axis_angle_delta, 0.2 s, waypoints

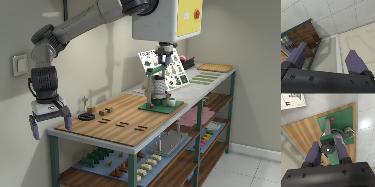R 273 -594 249, 0 0 -100, -100 9 0, 38. L 168 516 228, -3 -9 -100, 53 84 -9, 94. Base. Camera -572 1347 668, 44 -85 -28, -89 -46 2

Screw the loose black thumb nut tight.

right position: 0.0 0.0 0.0; gripper: 2.1
left position: 0.0 0.0 0.0
base: 0.0 0.0 0.0
